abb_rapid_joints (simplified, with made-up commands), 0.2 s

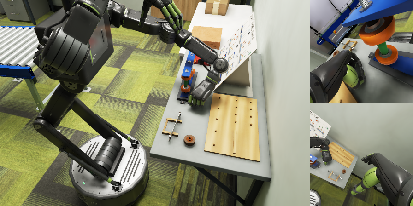R joints 126 37 -70 102 -87 109 -114, 406 -136 1281, 0 0 -100, 100 0 0, 96, tips 15 -12 123, 21 106 124, 4 106 125, -13 107 122, -28 104 102. L joints 76 9 -99 33 132 -85 -106, 520 66 803, -10 -2 -99, 56 83 -7, 2, tips 17 -34 106, 19 -58 108, 7 -44 64, -10 -41 57, -22 -41 52. Torso joints 403. Base. Camera 595 -816 1599, -22 71 -67, 96 27 -3
T_ROB_R: MoveAbsJ [126.0,36.9,-70.2,102.3,-86.6,108.9,-114.0], v10, fine, tool0;
T_ROB_R: g_MoveTo 96.0;
T_ROB_R: Set_thumb [15.0,-12.0,123.1];
T_ROB_R: Set_index [21.1,105.6,124.2];
T_ROB_R: Set_middle [4.0,106.2,125.3];
T_ROB_R: Set_ring [-12.5,106.7,121.6];
T_ROB_R: Set_little [-28.1,104.4,102.2];
T_ROB_L: MoveAbsJ [75.8,8.6,-99.4,32.6,131.9,-85.4,-106.3], v10, fine, tool0;
T_ROB_L: g_MoveTo 1.6;
T_ROB_L: Set_thumb [17.5,-34.2,105.8];
T_ROB_L: Set_index [18.7,-58.0,108.0];
T_ROB_L: Set_middle [6.6,-43.6,63.8];
T_ROB_L: Set_ring [-9.8,-41.2,56.9];
T_ROB_L: Set_little [-21.7,-41.3,51.7];
Set_torso [402.7];
Set_base [0.0,0.0,0.0];

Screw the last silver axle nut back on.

T_ROB_L: MoveAbsJ [76.8,9.6,-98.9,34.7,131.8,-85.5,-104.8], v60, fine, tool0;
T_ROB_L: g_MoveTo 0.0;
T_ROB_L: Set_thumb [17.8,-39.1,103.4];
T_ROB_L: Set_index [19.3,-52.7,104.9];
T_ROB_L: Set_middle [6.6,-44.3,62.6];
T_ROB_L: Set_ring [-10.6,-41.9,56.4];
T_ROB_L: Set_little [-21.5,-41.9,50.4];
